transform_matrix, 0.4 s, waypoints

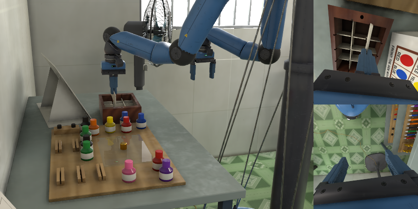R 390 -216 120, 0 0 -100, 54 84 0, 94. L 567 233 116, 0 0 -100, 68 74 0, 2. Base. Camera -396 1317 496, 54 -79 -29, -82 -57 1
right matrix: -0.841 0.541 0.002 0.390 0.541 0.841 0.001 -0.216 -0.001 0.002 -1.000 0.120; gripper: 0.094
left matrix: -0.737 0.676 0.003 0.567 0.676 0.737 0.004 0.233 0.001 0.005 -1.000 0.116; gripper: 0.002
base: 0.000 0.000 0.000

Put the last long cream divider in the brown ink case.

right matrix: -0.841 0.541 0.002 0.390 0.541 0.841 0.000 -0.216 -0.002 0.002 -1.000 0.120
left matrix: -0.729 0.685 0.003 0.567 0.685 0.729 0.004 0.231 0.001 0.005 -1.000 0.104; gripper: 0.000
